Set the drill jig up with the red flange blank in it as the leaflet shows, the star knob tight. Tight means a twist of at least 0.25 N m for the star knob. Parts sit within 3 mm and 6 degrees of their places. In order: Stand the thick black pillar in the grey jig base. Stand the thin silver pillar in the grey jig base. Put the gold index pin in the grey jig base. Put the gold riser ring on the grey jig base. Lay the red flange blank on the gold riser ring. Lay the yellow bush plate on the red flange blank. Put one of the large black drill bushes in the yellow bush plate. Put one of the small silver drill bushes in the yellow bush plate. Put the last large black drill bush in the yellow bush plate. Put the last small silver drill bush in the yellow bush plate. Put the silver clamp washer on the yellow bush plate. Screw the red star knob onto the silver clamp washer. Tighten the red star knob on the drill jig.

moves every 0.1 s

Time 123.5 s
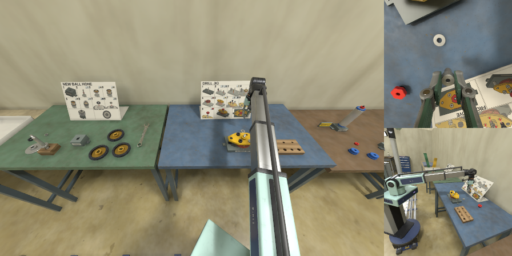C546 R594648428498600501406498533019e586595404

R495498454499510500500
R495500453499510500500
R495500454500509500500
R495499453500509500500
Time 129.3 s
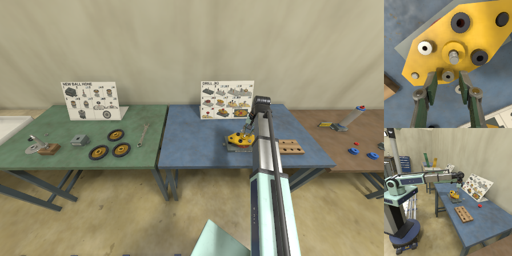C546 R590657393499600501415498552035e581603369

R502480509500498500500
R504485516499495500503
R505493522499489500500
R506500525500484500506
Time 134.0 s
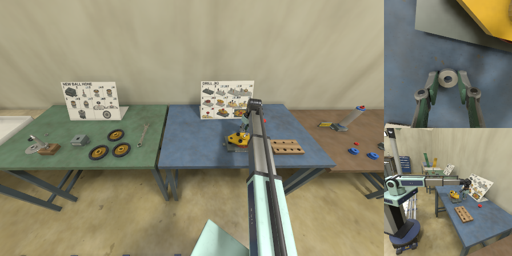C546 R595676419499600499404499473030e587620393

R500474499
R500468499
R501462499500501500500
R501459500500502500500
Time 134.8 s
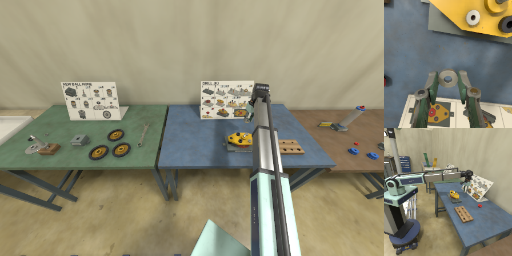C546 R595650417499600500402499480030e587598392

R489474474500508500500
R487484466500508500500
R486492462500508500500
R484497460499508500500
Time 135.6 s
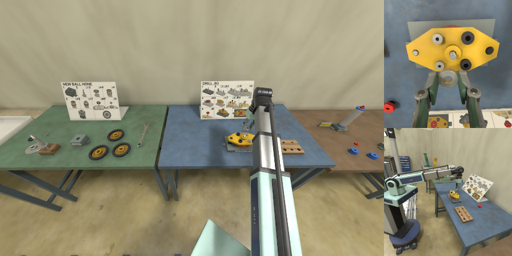C546 R585645391498600500400498499030e578593368

R492512479
R495516490
R498515498
R499511500
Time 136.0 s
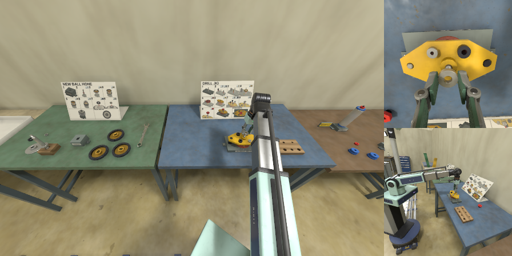C546 R583650387498600499400498499030e576597362

R500506500
hold
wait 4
R499500500
R499501499
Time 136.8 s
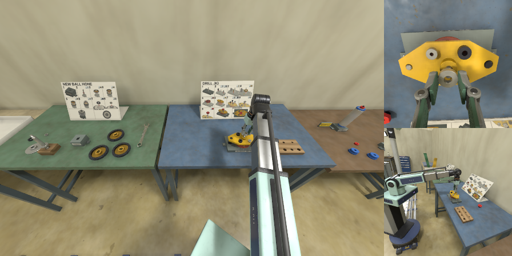C546 R583651387498600500400498499030e576598362

R499503499
R500504500
R500504500
R500504500
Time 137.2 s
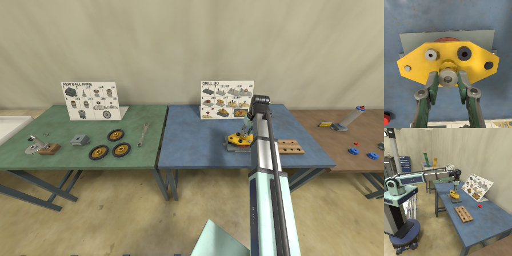C546 R583652387498600500400498499030e575599362

R500504500
R499504500
R499504500
R500504500
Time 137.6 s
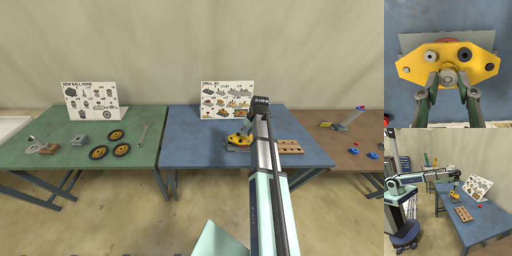C546 R583653387498600500400498499030e575601362

R500505500
R500505500
R500504500
R500504500
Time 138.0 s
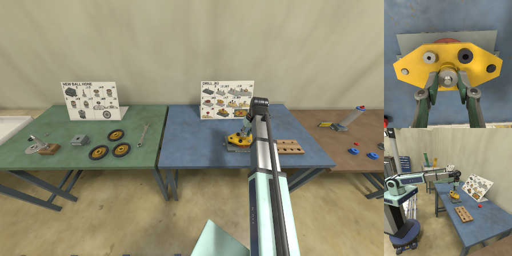C546 R583655387498600500400498499030e575602362

R501504500
R501504500
hold
R500501500
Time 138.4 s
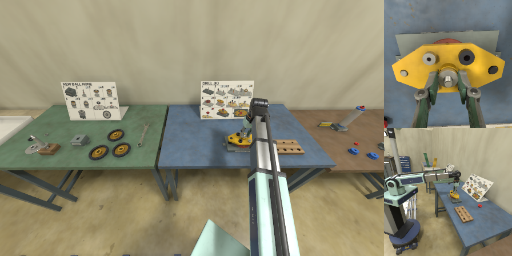C546 R583656387498600500400498499030e575603362

R500501500
R500502500
hold
R499501500
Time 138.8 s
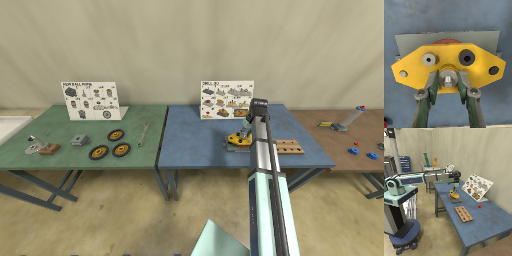C546 R583657387498600500400498499030e575604362

R499501500
R500502500
R500502500
hold
hold
R500500500
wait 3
R500500500500500500515
R500500500500500500513
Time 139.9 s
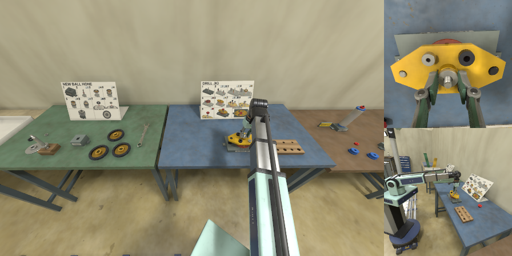C546 R583657387498600500400498499030e575604362

hold
hold
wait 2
R500498500
R500495499
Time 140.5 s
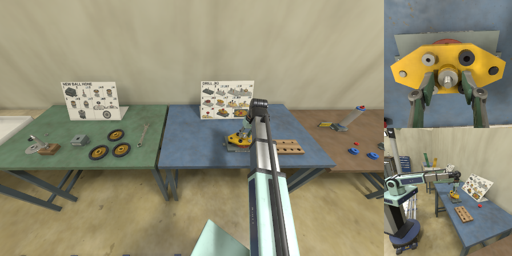C546 R583657387498600500400498499044e575604362

R500488499
R501480501
R506474506
R512473512500499500500
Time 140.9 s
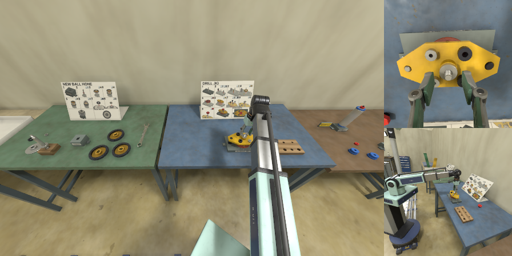C546 R583651388498600500400498499044e576598363

R522483521500494500500
R531495528500488500506
R536502534500485500500
R537504536500483499511
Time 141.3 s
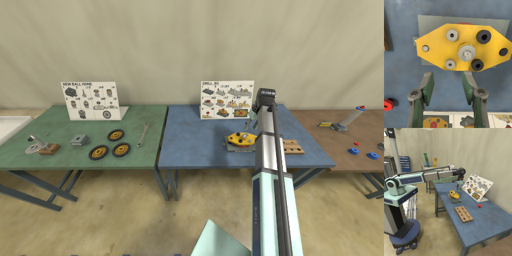C546 R593647397498600499401498488050e584595372

R536505537500483499500
R537506537500483499505
R537507537500483500500
R537507536500483500500
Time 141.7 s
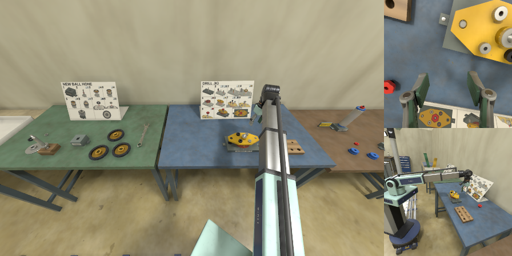C546 R604649408499600499405498470060e596596385

R538507536500483500500
R538506535501483500500
R538505535501484500500
R537504535501484500503
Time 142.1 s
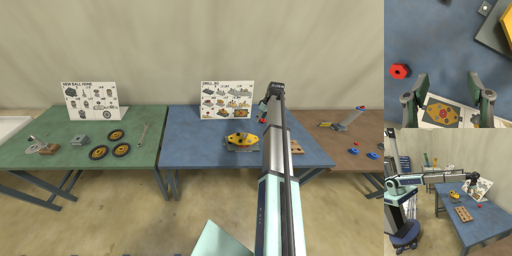C546 R618651423498600499414498448060e609598397

R536505536500483499500
R536507536500483499500
R536509536500483500500
R535512534500484500500
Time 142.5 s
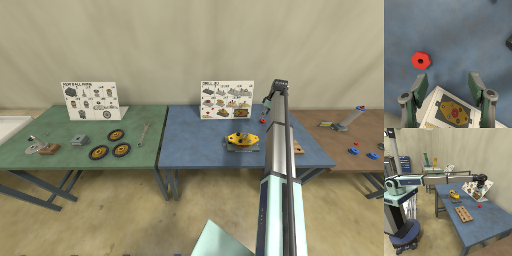C546 R631653436499600498427498432063e620599411

R531520531500485500500
R525530525501487500500
R516538517
R508540509
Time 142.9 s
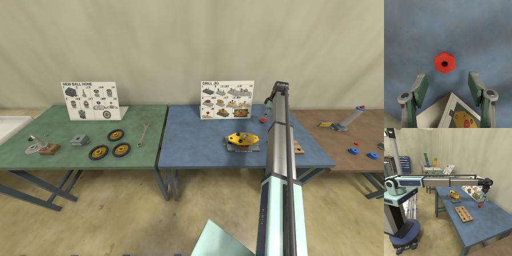C546 R639661444499600498438498422063e630608420

R502536503500499499500
R500530500
R500521499
R501514499
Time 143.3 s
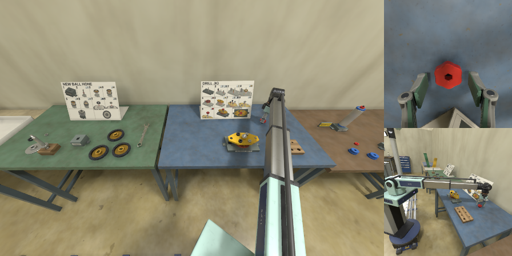C546 R640673446499600498439498421063e630618420

hold
hold
hold
R500500500500500500492
R500500499500500500484
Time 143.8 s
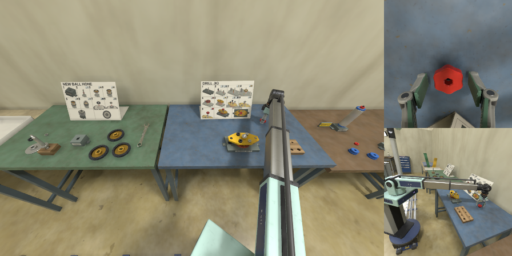C546 R641676446500600498439499421063e630619420

hold
hold
hold
R500500500500500500490
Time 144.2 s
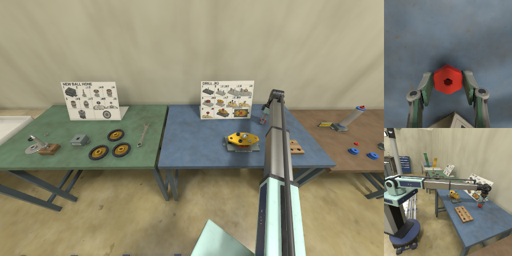C546 R641676445500600498439499421047e630619420

R500500500500500500490
R500500500500500500490
hold
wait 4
R500498500
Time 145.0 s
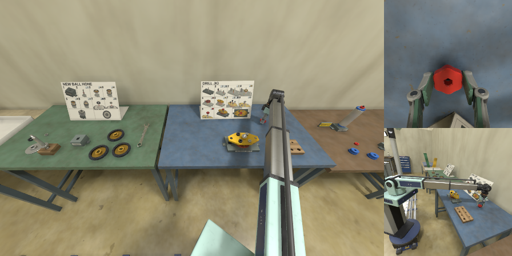C546 R641676445500600498439499421046e630619420

R501495500
R501487500
R501479500
R500471500500497500500
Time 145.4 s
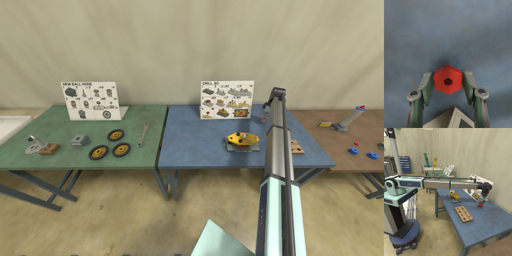C546 R641671445500600499439499420046e630616420

R500465498500492500500
R497460497500486500500
R493457493500482500500
R485461487500479500500
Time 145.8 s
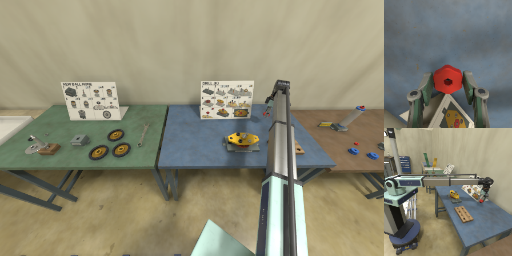C546 R639657444500600499454499411046e629604419

R478467479500478500500
R472476474500478500500
R469483471500478500500
R467487470500478501500
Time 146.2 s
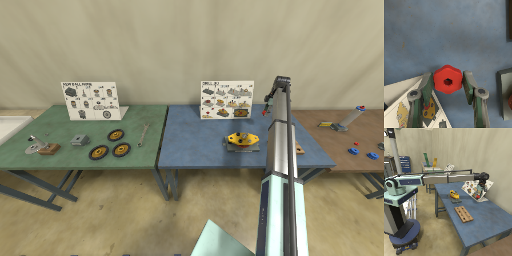C546 R629648435500600499479499402046e621595411

R467489469500478501500
R467488468500478500500
R467488467499478500500
R467489467499478500500
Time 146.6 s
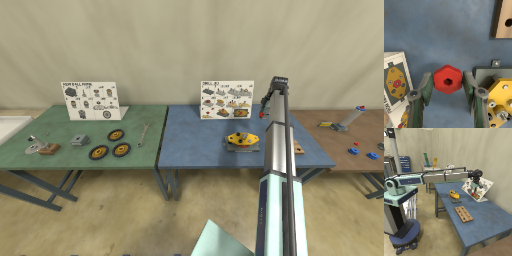C546 R616644423501600499506499400046e610592399

R466490468500478500500
R465491468500478500500
R465492467500478500500
R466494467499478500500
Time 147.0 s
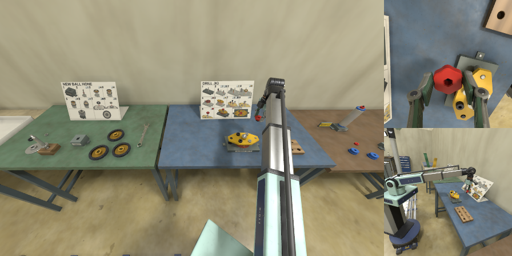C546 R604641411501600499533499406046e599589388

R466496467500478501500
R466497467500478501500
R466498466500478500500
R466499466500478500500
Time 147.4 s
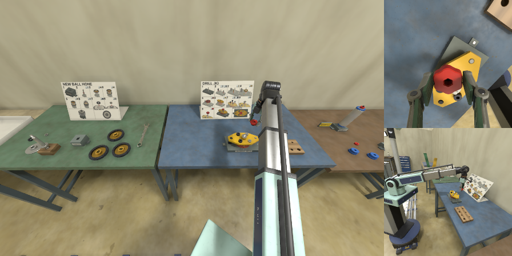C546 R593640401501600499554499416046e588589376

R466500467499479500500
R468503469499482500500
R472507473500485500500
R481513482500490501500
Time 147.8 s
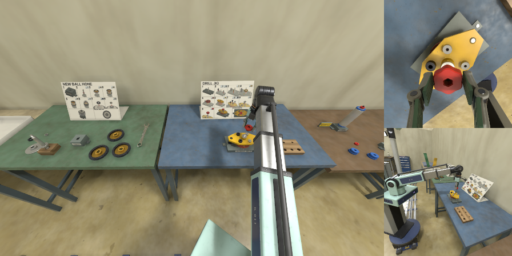C546 R580641388502600499574498432046e577590365

R490518490
R497517497
R499513500
hold
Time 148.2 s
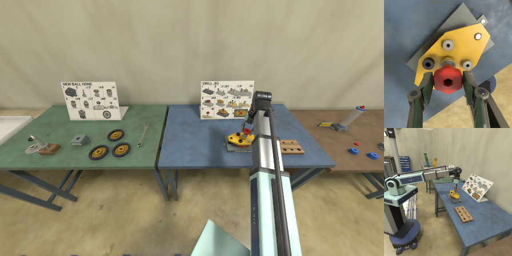C546 R578647387501600499575499434046e576595362

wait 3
R500500500
R500501500500500499500
hold
R499502500
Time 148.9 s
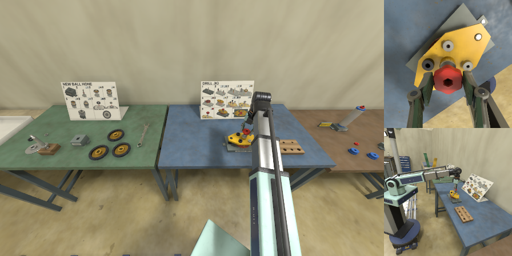C546 R578647387501600499575498434046e575596362

hold
R499502500
R500502500
hold
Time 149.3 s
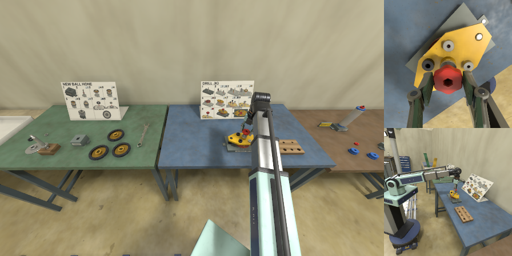C546 R578648387502600499575498434046e575596362

R500502499
hold
hold
R500501500
hold
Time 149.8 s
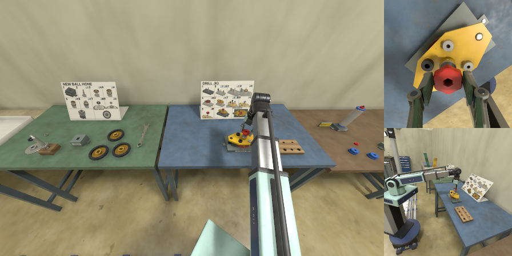C546 R578649386502600499575498434046e575597362

R500501500
R500502500
hold
R500502500
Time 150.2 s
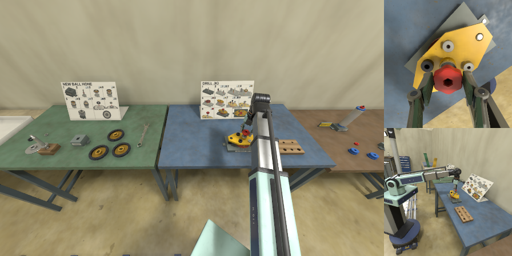C546 R578649386502600499575498434046e575597362

R500502500
hold
R500502500
R500502500
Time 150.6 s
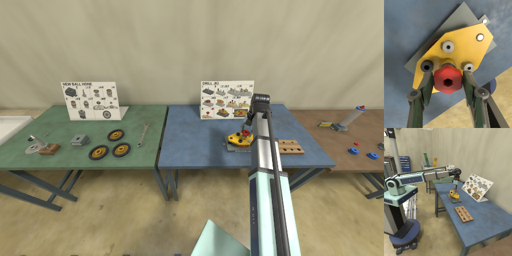C546 R578650386502600499575498434046e575598362

R500502500
hold
hold
R500501500500505500500
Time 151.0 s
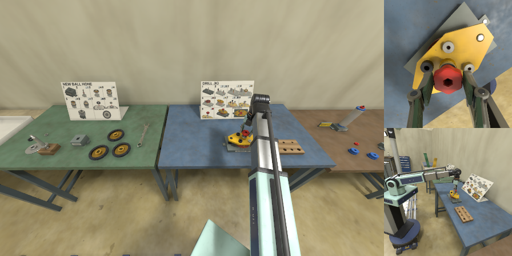C546 R578650387502600499575498434046e575598362

R500501500500512500500
R500501500500521500500
R500501500500530500500
R500502500500539500500
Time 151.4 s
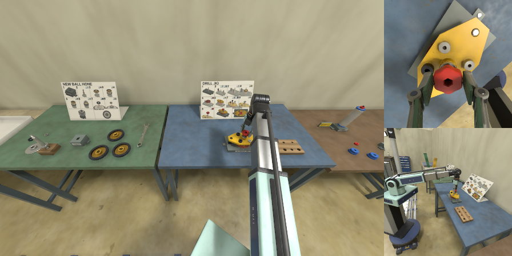C546 R578650387502600499563498423046e575598362

R500501500500546500500
R500501500500550500500
R500501500500552500500
R500501499500552500500
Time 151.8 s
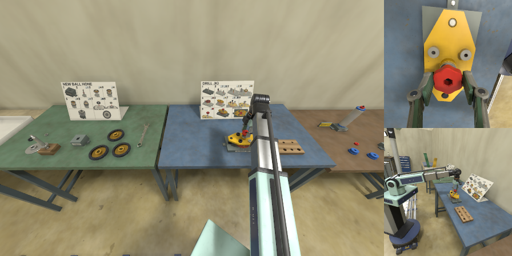C546 R579650388501600498506498400046e575598362

R500501499500552500500
R500501499500552500500
R500501499500553500500
R500501499500553500500
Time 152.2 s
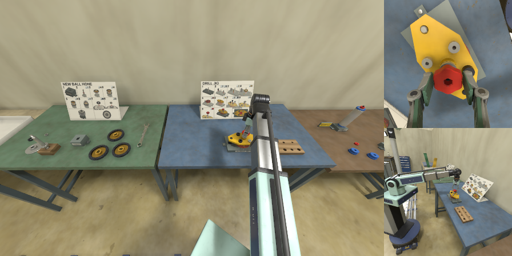C546 R581650389499600498446498416046e575598362

R500501499500553500500
R500502499500552500500
R500501499500552500500
R500501499500552500500
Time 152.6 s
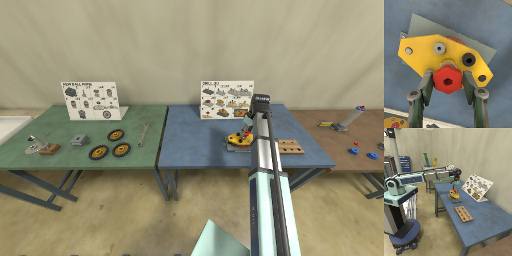C546 R582650388498600499407498464046e575598363

R500501499500553500500
R500501499500553500500
R500501499500553500500
R500501499500552500500
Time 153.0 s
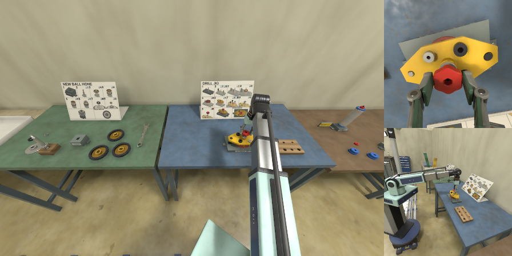C546 R583651387498600500404498527046e575598362

R500501499500552500500
R500501499500552500500
R500502499500553500500
R500501499500553500500
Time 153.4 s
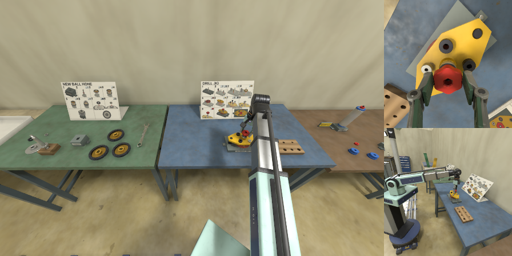C546 R583651386498600501432498573046e575598362

R500501499500553500500
R500501499500552500500
R499501499500552500500
R499501499500552500500
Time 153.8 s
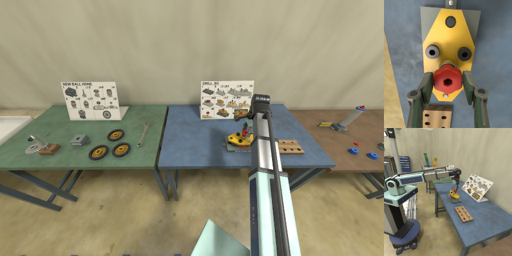C546 R582651384500600502497498600046e575598362

R500501500500553500500
R500501500500553500500
R500501500500553500500
R500501500500551500500
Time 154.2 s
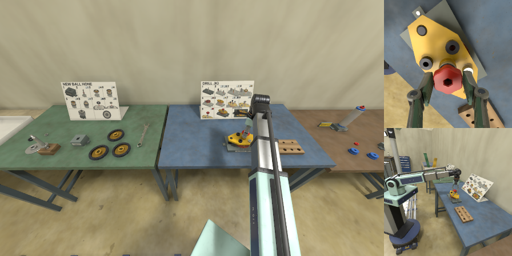C546 R581651384501600502557498582046e575598362

R500501500500546500500
R500501500500540500500
R500502500500531500500
R500501500500524500500
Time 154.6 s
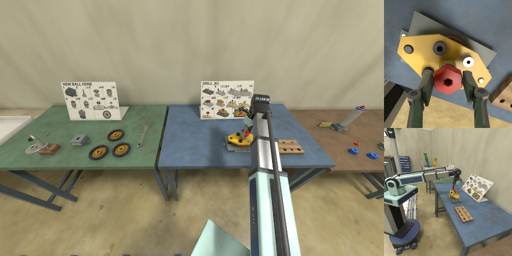C546 R579651384501600501590498544046e575598362

R500501500500514500500
hold
hold
hold
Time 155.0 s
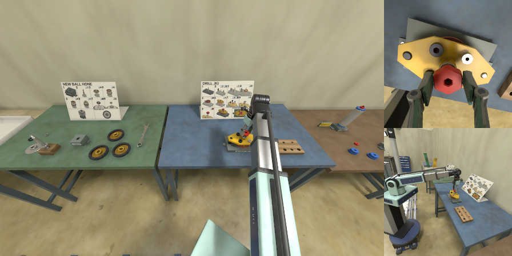C546 R579651384502600501595498532046e575598362

R500501500500500500500
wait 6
R500500500500500500524
hold
hold
hold
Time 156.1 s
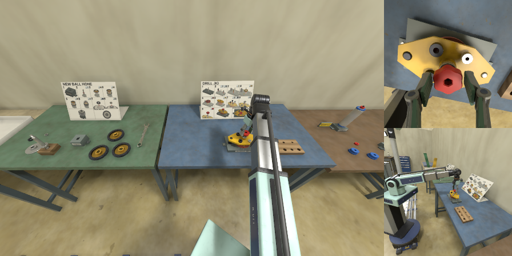C546 R579651384502600501595498531059e575598362

hold
hold
hold
hold
R500500500500490500500
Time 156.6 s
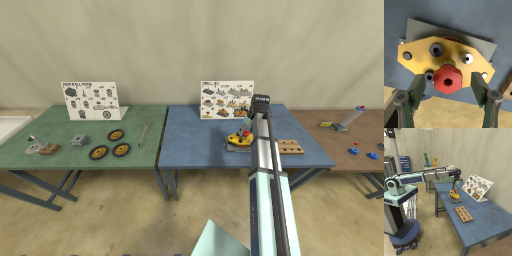C546 R579651384502600501595498532070e575598362

R500500500500468500500
R500500500500448500500
R500500500500437500500
R500500500500434500500
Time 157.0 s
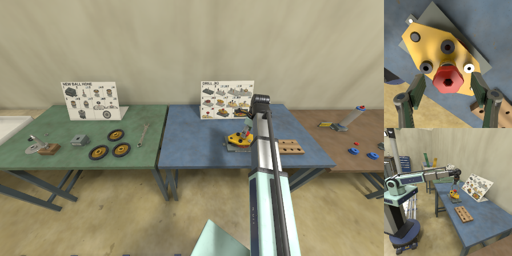C546 R580651384501600502560498580070e575598362

R500500500500434500500
R500500500500433500500
R500500500500433499500
R500500500500433499500
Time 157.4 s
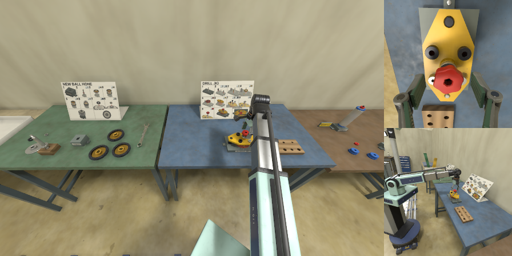C546 R582651384500600502483498598070e575598362

R500500500500433500500
R500500501500433500500
R500500500500433500500
R500500500500433499500
